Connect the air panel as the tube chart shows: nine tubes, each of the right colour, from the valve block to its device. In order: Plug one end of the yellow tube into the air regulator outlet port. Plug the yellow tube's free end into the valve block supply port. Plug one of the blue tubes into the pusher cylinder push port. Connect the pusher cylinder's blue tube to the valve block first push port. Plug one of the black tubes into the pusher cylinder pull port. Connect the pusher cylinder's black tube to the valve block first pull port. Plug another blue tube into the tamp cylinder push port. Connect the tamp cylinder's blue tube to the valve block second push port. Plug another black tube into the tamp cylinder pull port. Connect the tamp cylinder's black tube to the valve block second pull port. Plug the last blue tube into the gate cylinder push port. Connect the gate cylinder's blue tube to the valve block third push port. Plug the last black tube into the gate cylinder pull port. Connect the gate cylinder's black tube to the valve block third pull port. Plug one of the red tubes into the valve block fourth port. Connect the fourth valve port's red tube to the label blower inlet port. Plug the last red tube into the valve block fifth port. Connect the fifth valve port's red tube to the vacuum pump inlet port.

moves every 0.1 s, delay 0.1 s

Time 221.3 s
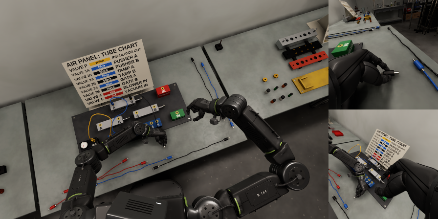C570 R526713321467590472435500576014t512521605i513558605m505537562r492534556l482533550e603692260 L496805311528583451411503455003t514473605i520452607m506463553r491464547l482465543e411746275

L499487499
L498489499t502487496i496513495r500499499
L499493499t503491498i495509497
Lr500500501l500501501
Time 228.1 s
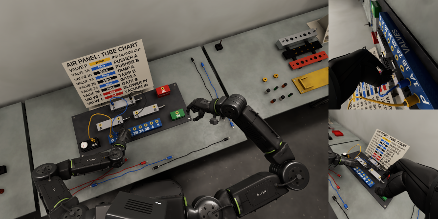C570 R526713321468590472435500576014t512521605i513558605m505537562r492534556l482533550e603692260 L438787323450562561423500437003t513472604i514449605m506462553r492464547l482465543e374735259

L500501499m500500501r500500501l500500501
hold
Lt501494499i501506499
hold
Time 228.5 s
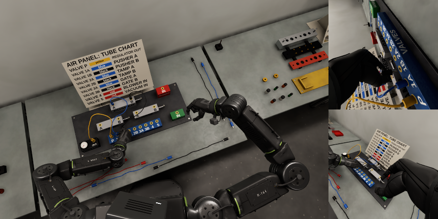C570 R526713321468590472435500576014t512521605i513558605m505537562r492534556l482533550e603692260 L438787323450562561423500437004t513472604i513449605m506462554r492464548l482465544e374735259

L499499499501500500500
L499501499504500499500
L499502498507500498500
L499504498510500497500
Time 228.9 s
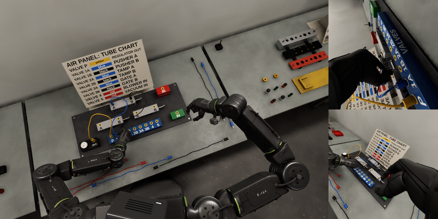C570 R526713321467590472435500576014t512521605i513558605m505537562r492534556l482533550e603692260 L438787323450560563423503436004t513472604i513449606m506462554r492464548l482465544e374736259

L499504497510500497500
L499505498
L499506498504500499500
L499506499
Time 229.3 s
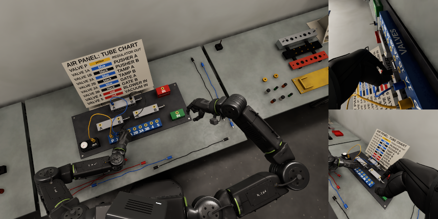C570 R526713321468590472435500576014t512521605i513558605m505537562r492534556l482533550e603692260 L438789323452556568423510437004t513472604i513449606m506462554r492464548l482465544e375738256

L500505499
L500504499
L500504499
hold
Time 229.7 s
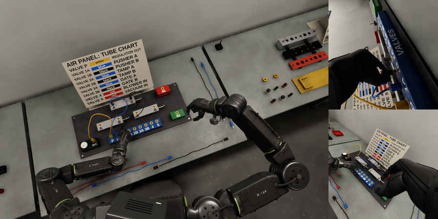C570 R526713321468590472435500576014t512521605i513558605m505537562r492534556l482533550e603692260 L438791323452555568423511437004t513472604i513449606m506462554r492464548l482465544e375739256

hold
Lt501494498i501508497m500500501
Lt501492498i501509497
Lt501490497i501511496m500500499
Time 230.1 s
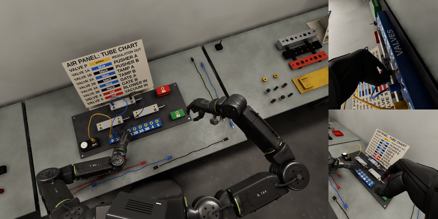C570 R526713321467590472435500576014t512521605i513558605m505537562r492534556l482533550e603692260 L438791323452555568423511437004t513472604i513449605m506463554r492464548l482465544e375739256

Lt502489497i502511496r499500499l500500499
L499501499t502487496i502514495
L499502498t502486495
L499503498
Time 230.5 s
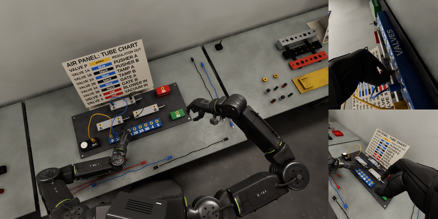C570 R526713321467590472435500576014t512521605i513558605m505537562r492534556l482533550e603692260 L438791323452555568423511437003t513472604i513449605m506462553r491464547l481465543e375739256

L499503499
L499503499
hold
hold
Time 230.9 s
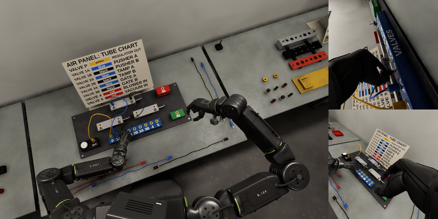C570 R526713321467590473435500576014t512521605i513558605m505537562r492534556l482533550e603692260 L438792323452555568423511437002t512471604i513449605m506462553r491464547l481465543e375740256

hold
L499502499
Lt504488496i503515494
L499503498
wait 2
